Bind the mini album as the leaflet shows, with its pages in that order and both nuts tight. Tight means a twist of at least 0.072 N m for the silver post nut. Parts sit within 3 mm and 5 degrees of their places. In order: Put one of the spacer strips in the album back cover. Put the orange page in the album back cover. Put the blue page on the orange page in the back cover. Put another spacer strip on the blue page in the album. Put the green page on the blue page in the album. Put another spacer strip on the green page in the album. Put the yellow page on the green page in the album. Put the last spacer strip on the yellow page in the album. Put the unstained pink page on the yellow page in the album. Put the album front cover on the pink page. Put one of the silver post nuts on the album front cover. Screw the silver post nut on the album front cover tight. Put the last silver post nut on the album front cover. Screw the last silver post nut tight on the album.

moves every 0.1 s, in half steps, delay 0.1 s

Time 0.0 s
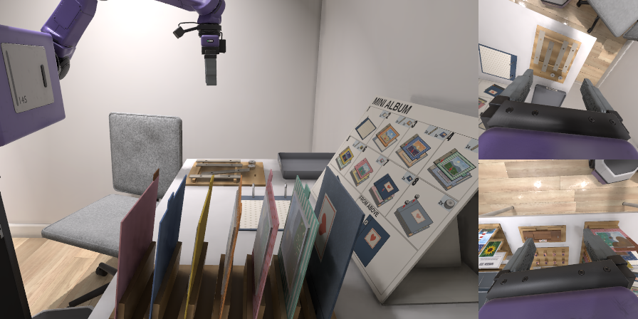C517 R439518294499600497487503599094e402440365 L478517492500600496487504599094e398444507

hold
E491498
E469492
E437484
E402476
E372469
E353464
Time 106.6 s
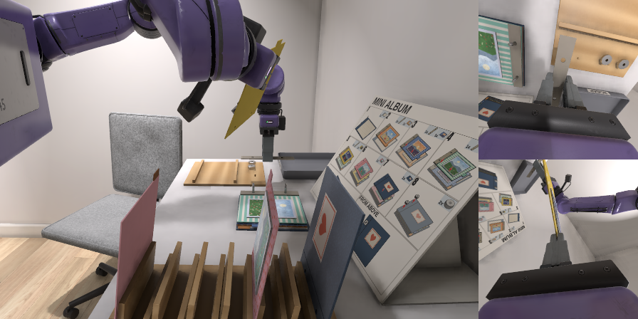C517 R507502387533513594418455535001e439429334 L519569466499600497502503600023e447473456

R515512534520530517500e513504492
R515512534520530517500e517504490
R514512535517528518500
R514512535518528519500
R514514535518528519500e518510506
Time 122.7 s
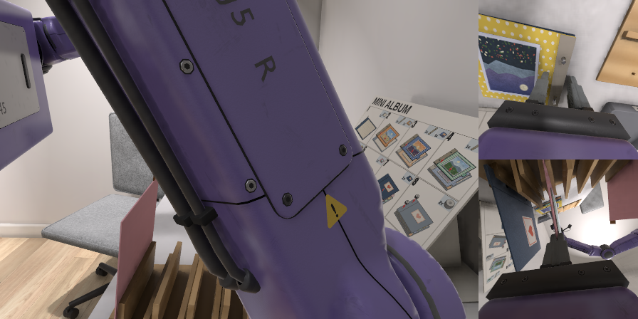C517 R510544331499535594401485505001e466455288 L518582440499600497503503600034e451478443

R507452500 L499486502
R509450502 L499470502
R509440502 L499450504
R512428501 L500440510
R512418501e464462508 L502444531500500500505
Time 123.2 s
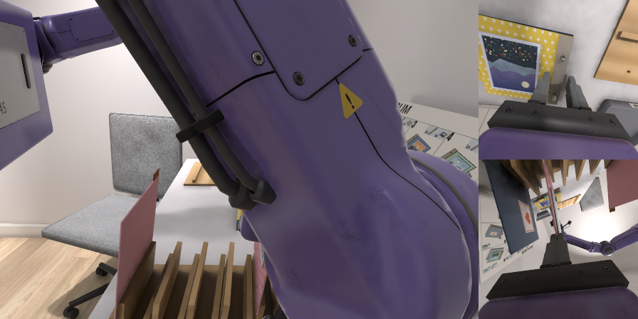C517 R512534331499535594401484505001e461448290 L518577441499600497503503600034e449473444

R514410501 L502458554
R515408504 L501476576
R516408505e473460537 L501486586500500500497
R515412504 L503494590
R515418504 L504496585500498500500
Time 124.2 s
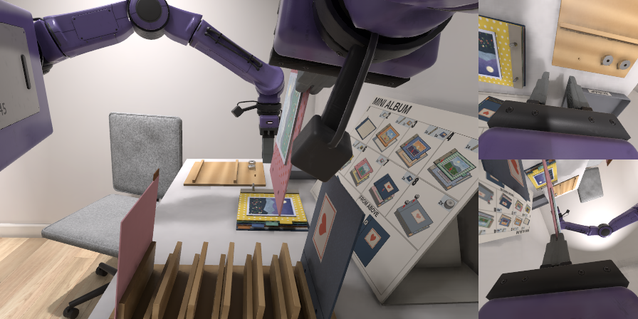C517 R517503331499535594401485505001e452436299 L519569467499600497502503600036e447474456

R500500500
hold
R499500502
R500498513
R501498528502502501500
R502494554
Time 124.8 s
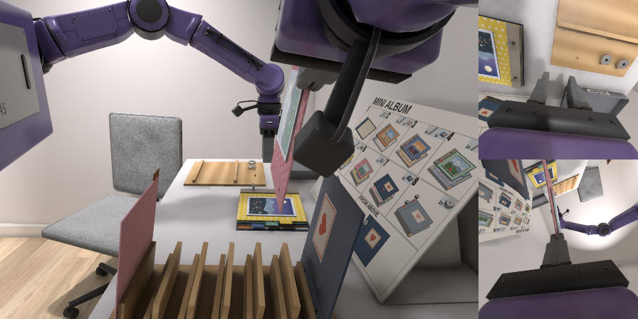C517 R517503332499535594401485505001e452436301 L519569467499600497502503600036e447474456

R501490576503504502500
R501486596505506504500
R502486604505508504500
R503486610505508504500
R505486611505508504500
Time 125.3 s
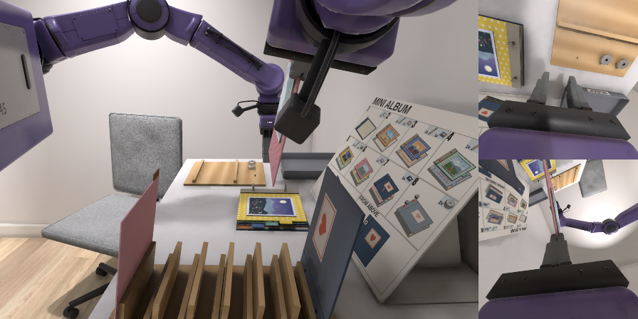C517 R518501350502533595402482508001e451434313 L519569467499600497502503600036e447474456

R505490611507510508500
R504492608510516510500
R502496598515522514500
R501500583518526516500
R500504564520528517500
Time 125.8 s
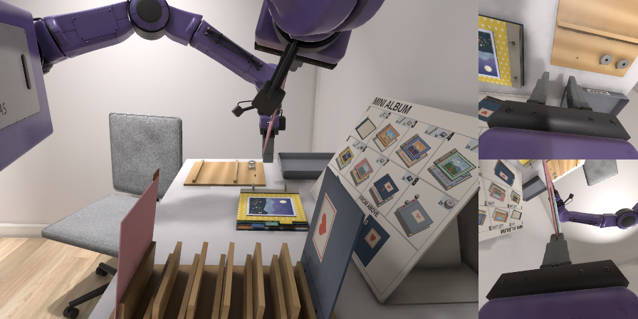C517 R518500373510527596405475517001e448433328 L519569467499600497502503600036e447474456

R499506549520528517500
R499508542520528517500
R499510539520528517500
R500512537518528519500
R500512537518530519500e489498514
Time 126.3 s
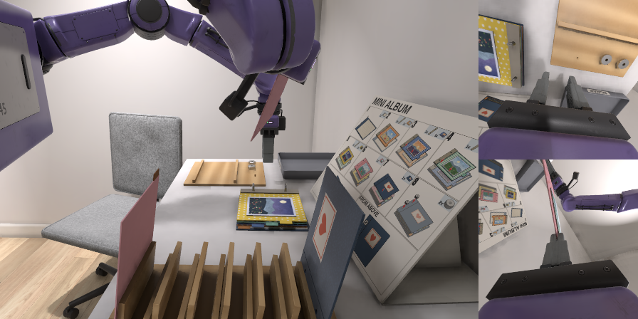C517 R517501384527515595414459531001e445433335 L519569467499600497502503600036e447474456

R500512537517528518500e494496501
R498512536518528516500
R499512534520528517500e502498494
R499514534520528517500e504500491
R501514536518528519500
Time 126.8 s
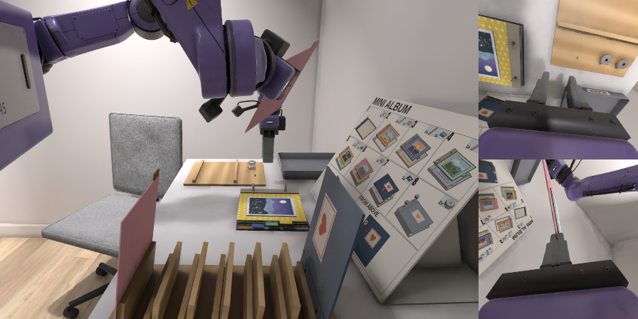C517 R517504392546508589428444542001e444433335 L519569467499600497502503600036e447474456

R499514534517528518500
R498516533517528518500e507504508
R493518532517528518500e517506498
R490522530520528517500
R488526526520528517500
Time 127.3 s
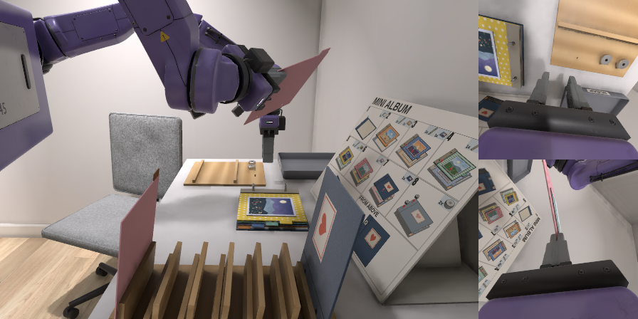C517 R516508399562504578446430547001e446434336 L519569467499600497502503600036e447474456

R485530524520528517500e518518516
R481532523518528519500e525522506
R479536522518528519500
R478540516518528519500
R478542516518528516500
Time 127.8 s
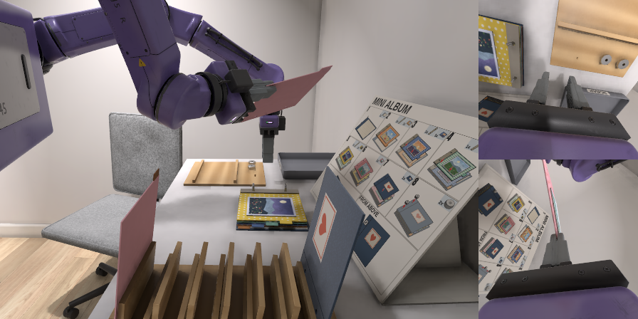C517 R512515405577504564467417545001e450439340 L519569467499600497502503600036e447474456

R475544517518528516500e530536527
R474544518518528516500e540542520
R474548515518528519500
R475548517518528519500e539548524
R474550518520526517500e537556527
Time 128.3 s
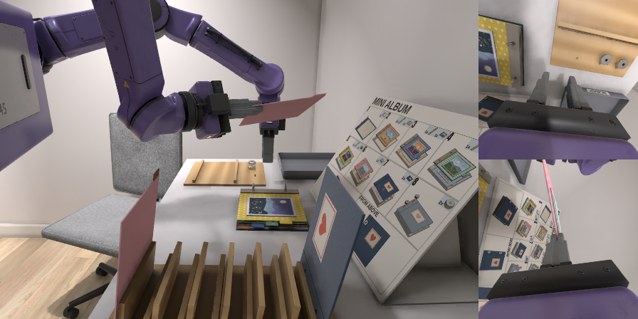C517 R507524408588507547487409538001e457447346 L519569467499600497502503600036e447474456

R474556518518526516500e539564529
R476566515516524515500e543574527
R481576508513520512500e546584522
R485582504510514510500e548590516
R490582500e540588513
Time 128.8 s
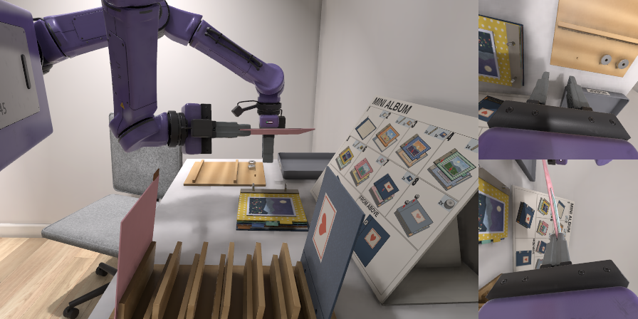C517 R502537412594513531504404528001e467463351 L519569467499600497502503600036e447474456

R496576499503504502500e534582508
R501572496e528576503
R502570494e526574499
R502568494e522572497
R500566493
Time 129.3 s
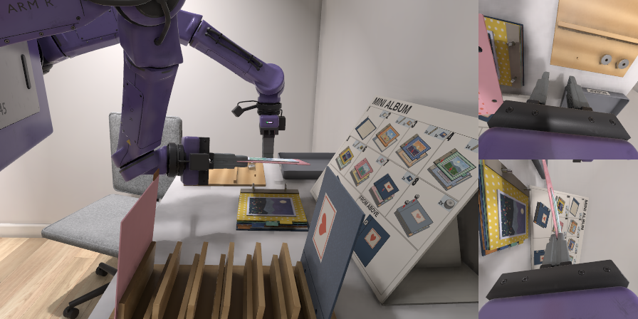C517 R502554411595514529506404526001e473480352 L519569467499600497502503600036e447474456

R501558496
R500546497e506544499
R500528500
hold
hold
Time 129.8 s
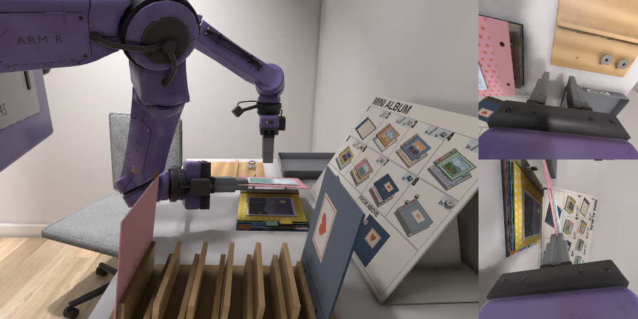C517 R502564411595514529506404526001e474489352 L519569467499600497502503600036e447474456

hold
hold
R500504500
R503508500
R503510500
R500510500
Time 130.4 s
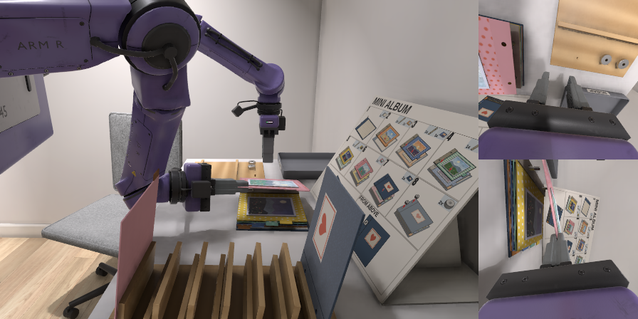C517 R502565411595514529506404526001e474490352 L519569467499600497502503600036e447474456

R499510502
R497510500
R500508500
R498506499499500502500
R500506500497500500500
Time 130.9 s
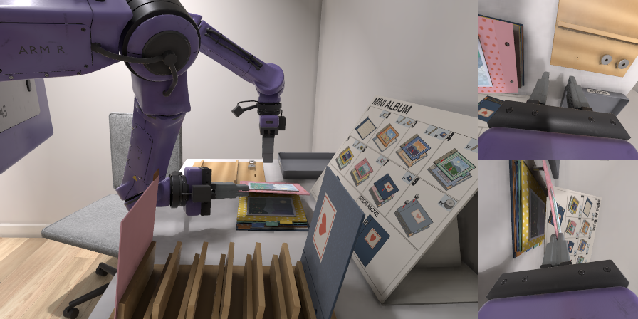C517 R502567411595514529506404526001e474491353 L519569467499600497502503600036e447474456

R499504502
R499506502496500499500
hold
R500502500496500502500
hold
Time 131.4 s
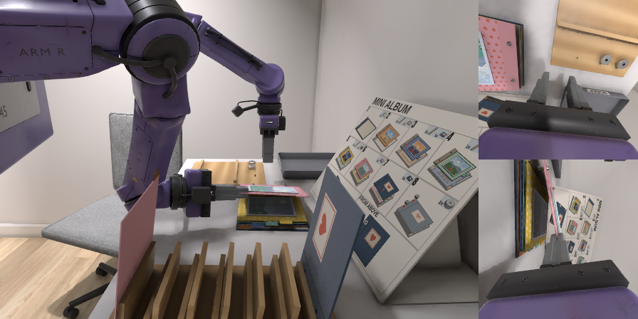C517 R502568411595515528506404528001e474492353 L519569467499600497502503600036e447474456

hold
R500500500
hold
R500500500501500498514
R500500500501500498508
hold
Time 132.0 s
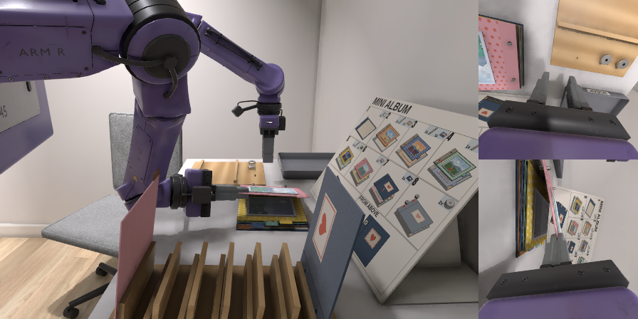C517 R502568411595515528507405529014e474492353 L519569467499600497502503600036e447474456

hold
R500500500500500500511
hold
hold
hold
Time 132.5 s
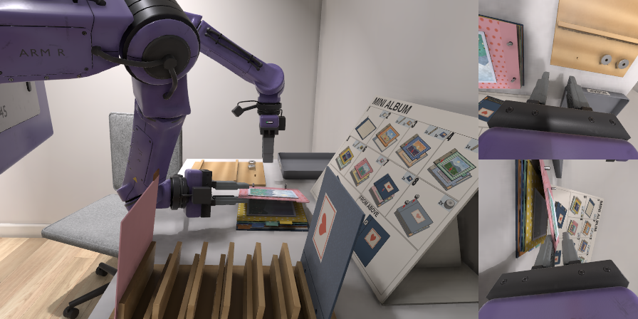C517 R502569411595515528507404529019e474492353 L519569467499600497502503600036e447474456

R500498500500500500512
hold
R500498500500500500512
hold
R498500499500500500511
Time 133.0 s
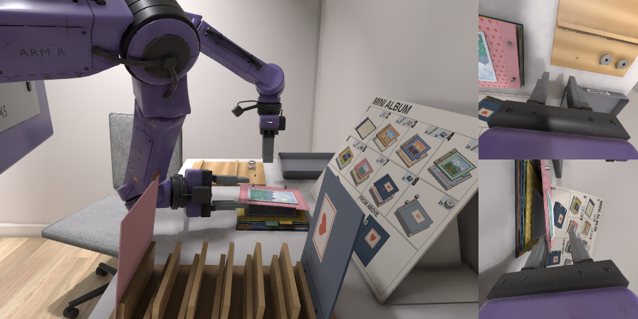C517 R502568411595515528507404529043e474492353 L519569467499600497502503600036e447474456

hold
R500500500500500500508
R500500500
hold
R496500499
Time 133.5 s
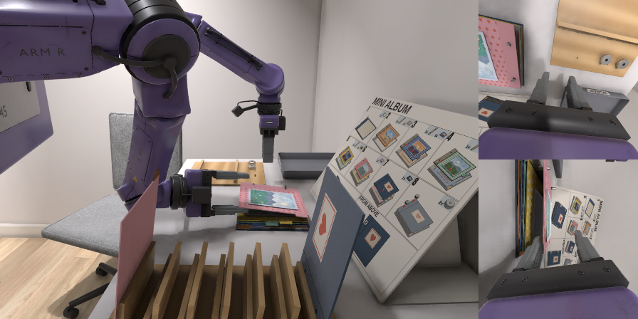C517 R502568411595515528507404529062e474492353 L519569467499600497502503600036e447474456

R492500501
R484500501
R479500502
R474500501
R474498501
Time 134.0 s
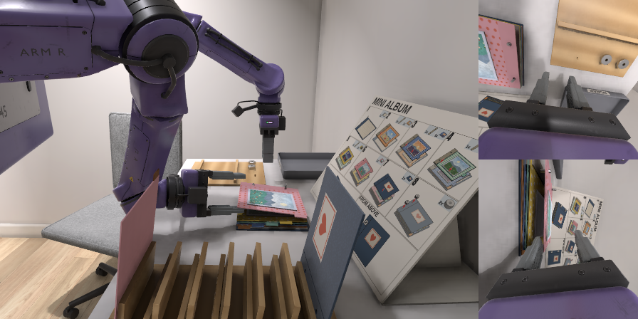C517 R499569411595515528507404529062e473492355 L519569467499600497502503600036e447474456

R474498501
R476498499
R477500501
R483500500
hold
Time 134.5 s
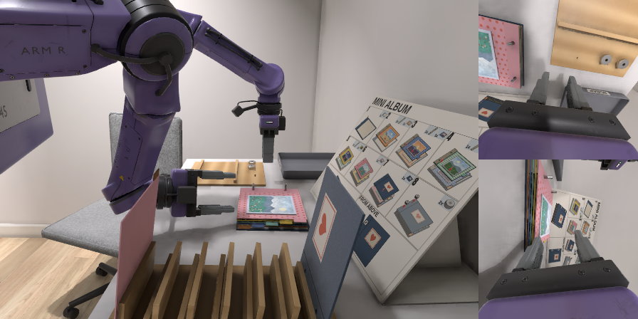C517 R494568411595515528507404529062e471491358 L519569467499600497502503600036e447474456

hold
hold
R499488502500500500503e508496489
R499472502500500500493e515492476
R501448506e524484461
R502432507500500500495
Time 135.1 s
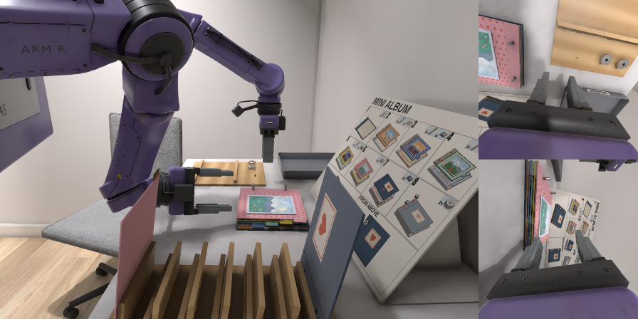C517 R494566411595516528507404529055e473490355 L519569467499600497502503600036e447474456

R504416511e516456462
R506412512500500500496
R514408511
R524402511500500500496
R534398508500498497500
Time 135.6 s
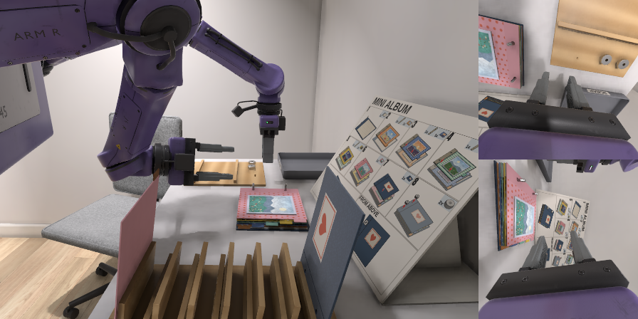C517 R495548414595516528508405529043e476480346 L519569467499600497502503600036e447474456

R541396508500498497496
R549398501495492494500
R556402495492486491500
R559418484486476485500
R558438476483470482497e509476394
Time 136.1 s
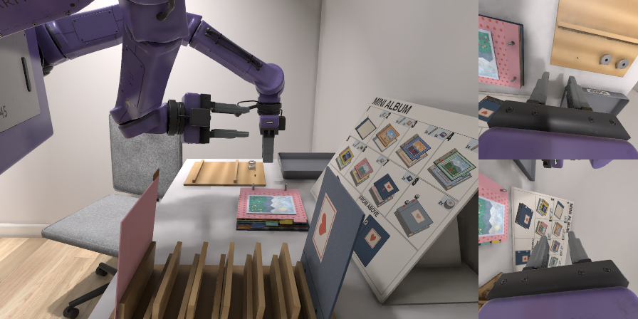C517 R505527414593514533503405533039e478469331 L519569467499600497502503600036e447474456

R554456471480468480507
R551464468480468480500
R549466467480466480500
R548468466480466480497
R547468463480466480507
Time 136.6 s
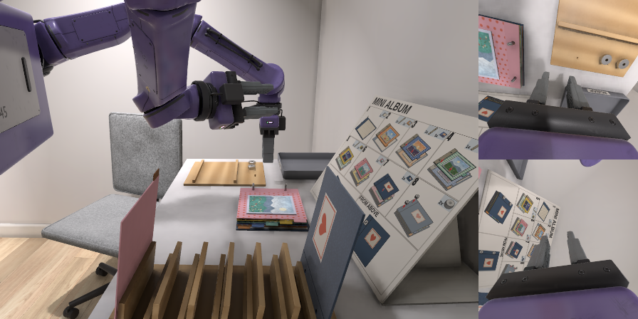C517 R517517408585507552480412544036e478466308 L519569467499600497502503600036e447474456

R546470462480468480506
R541472461480468480500
R537474460478466479500
R535478453477466481500
R533482445479466482497
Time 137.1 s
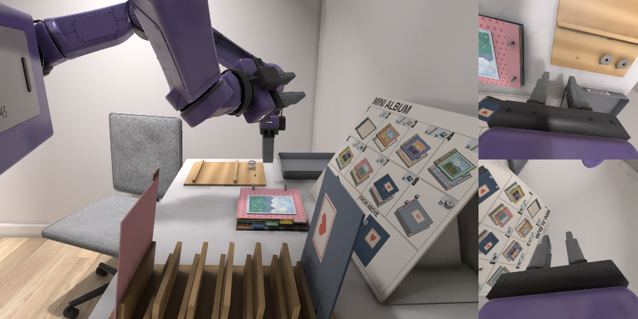C517 R526511400570504571456424548031e473466289 L519569467499600497502503600036e447474456

R530486433479466482500
R525490426482468481500
R518496432482474484500
R509498444487478488500
R506498455490484490500
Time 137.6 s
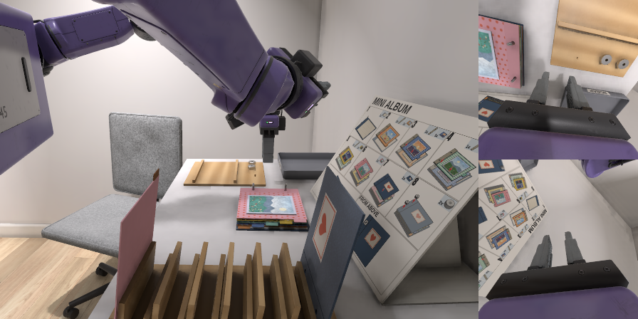C517 R532508385553507584436438546028e465477270 L519569466499600497502503600036e447474456

R505498456492486491503
R507498453490486490497
R509500442488482489500
R506502432485478486496e473444493
R506504418484474485500
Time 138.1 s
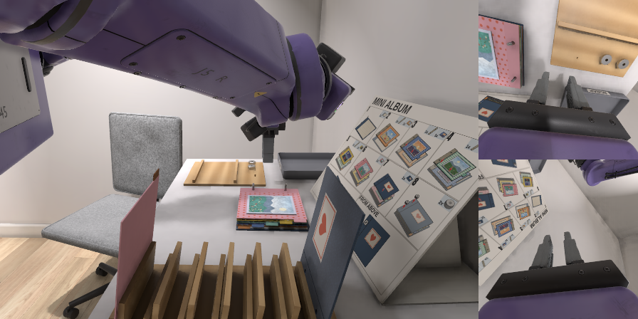C517 R534508374544509589426447542023e460479264 L519569467499600497502503600036e447474456

R508506406480470483500e477430508
R509506394478466483500e483422522
R511504388479466482500e493422537
R511502388479466482500e504432545
R511502391480466480496e515444554
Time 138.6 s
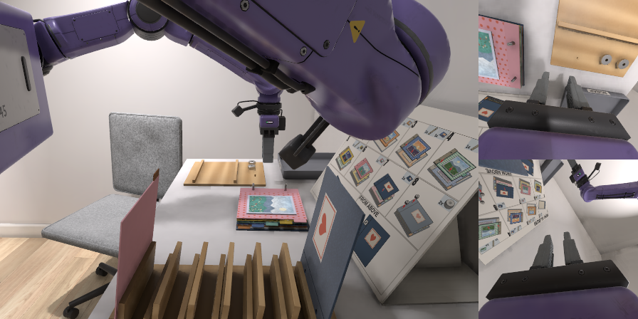C517 R537509353526518595413462531023e456464267 L519569467499600497502503600036e447474456

R510504393478466479500e524460555
R507510393478466479496e535472561
R502524397480468483500e543482569
R493540402482470484500e551492575
R486562422487476488500e552504568
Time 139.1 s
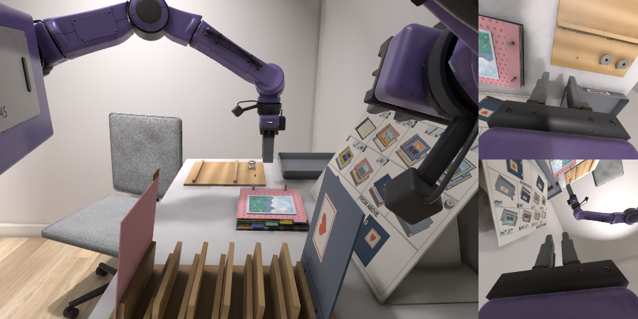C517 R539512330506531595403479513018e463458280 L519569467499600497502503600036e447474456

R478578446493484490500e543516552
R473588470e537522540
R469594485500496497500e534526535
R472592494
R479588502
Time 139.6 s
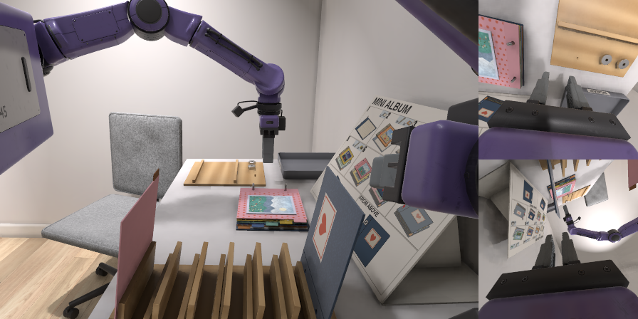C517 R534529320499535594401484505018e471462289 L519569467499600497502503600036e447474456

R487576508
R493560510
R494538508
R496520505
hold
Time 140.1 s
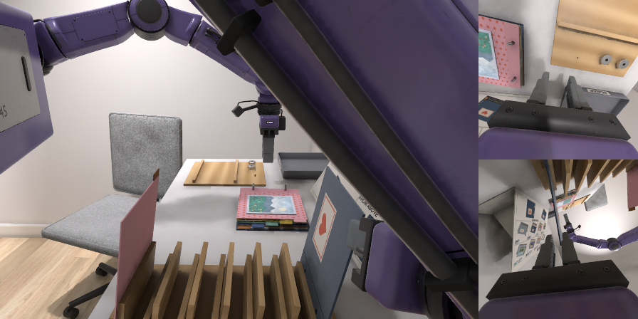C517 R532543321499535594401485505018e474468290 L519569467499600497502503600036e447474456

hold
hold
R498502509
R498506519
R497510528
R496512532
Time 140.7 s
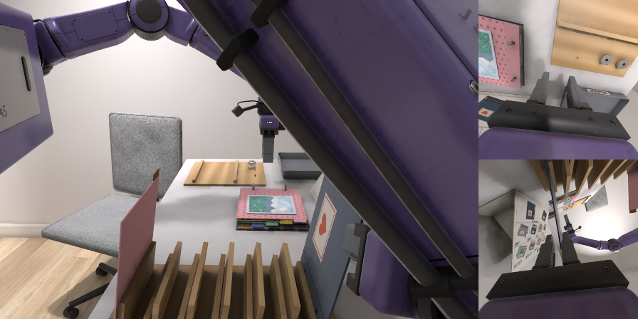C517 R531544323499535594401485505018e474468291 L519569467499600497502503600036e447474456

R497510530
R498508526
R500506517
hold
hold
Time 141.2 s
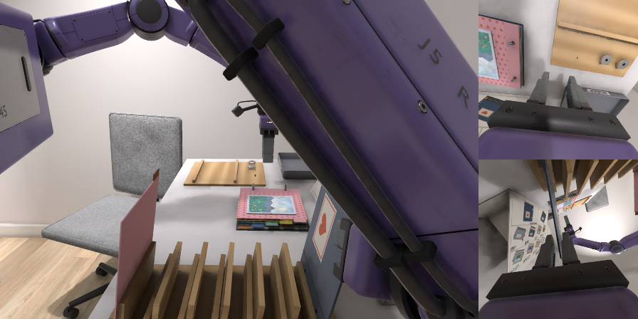C517 R531546328499535594401485505018e475468293 L519569467499600497502503600036e447474456

hold
R500500500500500500482
hold
hold
hold
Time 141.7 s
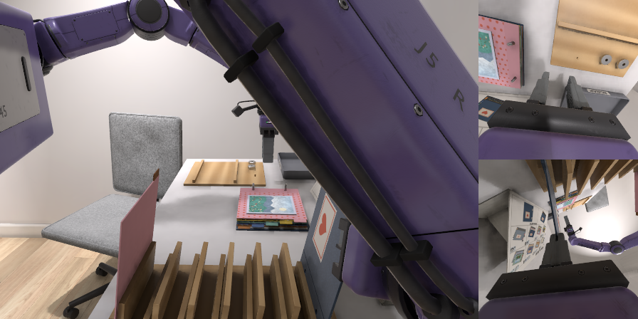C517 R531546329499535594401484505002e475468293 L519569467499600497502503600036e447474456

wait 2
R503488500
R504476501
R507462500
R506456502
R506452502
R506448502
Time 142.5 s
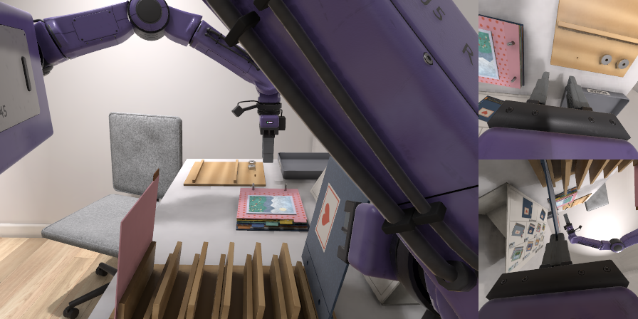C517 R532540329499535594401484505002e474464294 L519569467499600497502503600036e447474456

R508438499
R511428498
R514416501
R515412504
R515410504
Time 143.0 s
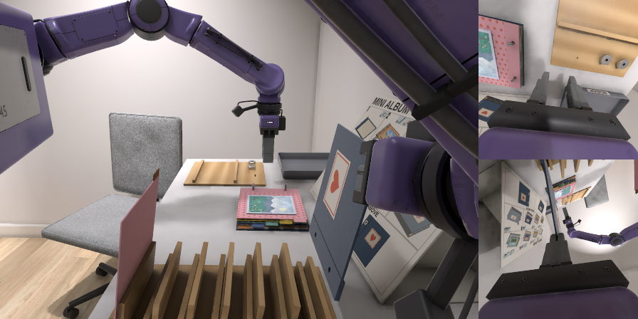C517 R534526329499535594401485505002e470457296 L519569467499600497502503600036e447474456

R515410504
R515412504
R514416505
R510434503
R508452503
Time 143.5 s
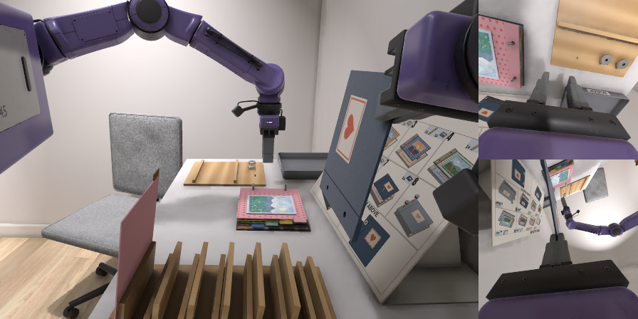C517 R538507329499535594401485505002e466451298 L519569467499600497502503600036e447474456

R504474501
hold
hold
hold
R499496514
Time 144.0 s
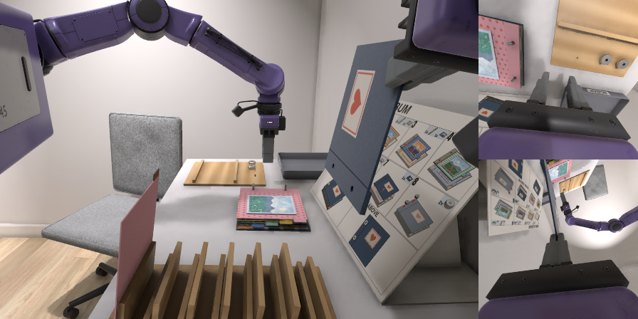C517 R538503330499535594401485505002e465450298 L519569467499600497502503600036e447474456

R500494530502502501500
R501492556503504502500
R504490575503506502500
R505488594505506504500
R504486605505506504500e492482554
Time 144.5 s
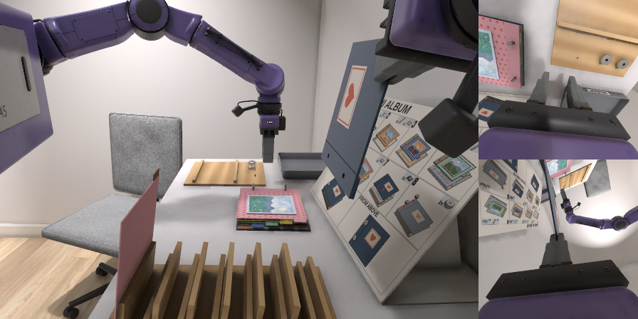C517 R539501341501534594402483507002e465447305 L519569467499600497502503600036e447474456

R504486612505506504500
R504488615505508504500
R501490616508510506500
R497494612510514510500
R492498601513520512500
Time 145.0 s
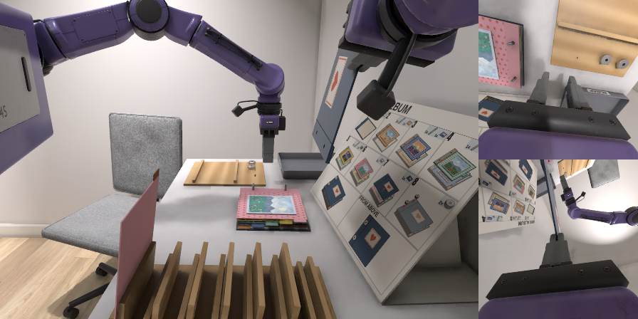C517 R539499366506529595403479512002e463444318 L519569467499600497502503600036e447474456

R486502586515526516500
R483506567518528516500
R479508552520528517500
R480510540520528517500
R480512537518528519500
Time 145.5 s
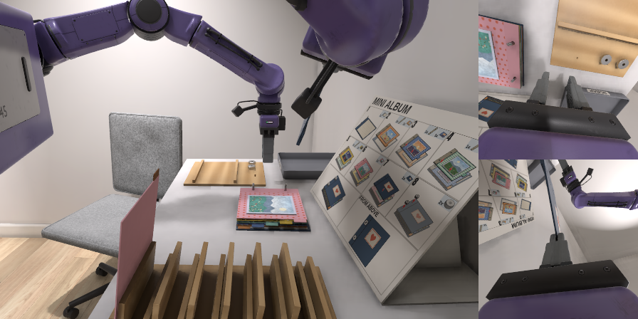C517 R535501380522519596411465527002e457441327 L519569467499600497502503600036e447474456

R480512537518528519500
R481512538518528519500
R480510540518528519500
R481510538518528519500
R479510539518528516500
